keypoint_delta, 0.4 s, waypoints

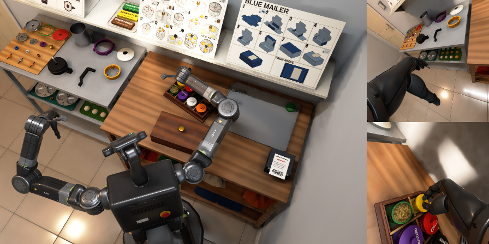R -48 1394 1063, 2 100 6, -2 -6 100, 4, tips 16 37 124, 24 54 125, 6 56 126, -10 43 56, -22 42 51. L -635 1243 688, 0 100 0, 28 0 -96, 96, tips 15 12 123, 21 -106 124, 4 -106 125, -13 -107 122, -28 -104 102. Base. Camera 1471, -2 87 49, 100 3 0

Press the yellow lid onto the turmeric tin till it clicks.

R499505500500499504500499495t500511496i499495498m500492496r500500500l501499500 L500500500 B500500500
